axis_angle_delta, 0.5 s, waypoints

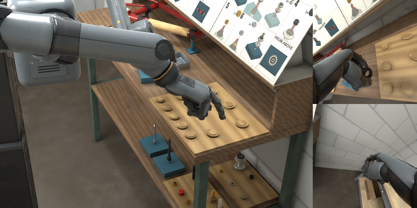R 378 -388 363, 8 -3 -100, 94 -34 9, 0, tips 35 77 95, 30 110 121, 6 40 65, -13 38 60. L 463 269 114, -1 0 -100, -81 -59 1, 34, tips 17 -19 124, 26 -70 125, 6 -69 124, -13 -42 58. Base. Camera 53 -1368 1094, 19 81 -56, 97 -22 0

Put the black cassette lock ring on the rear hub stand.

right position: 0.0 0.0 0.1; rotation: -0.22 -0.97 0.09 0.1; thumb: 0.0 0.0 0.0; index: 0.0 -0.1 0.0; middle: 0.0 0.0 0.0; ring: 0.0 0.0 0.0
left position: -1.0 10.5 5.9; rotation: 0.00 -0.03 1.00 15.7; gripper: 1.9; thumb: 0.1 -0.7 -0.1; index: 0.0 0.4 -0.1; middle: 0.0 0.2 -0.1; ring: 0.0 0.1 0.0
base: 0.0 0.0 0.0
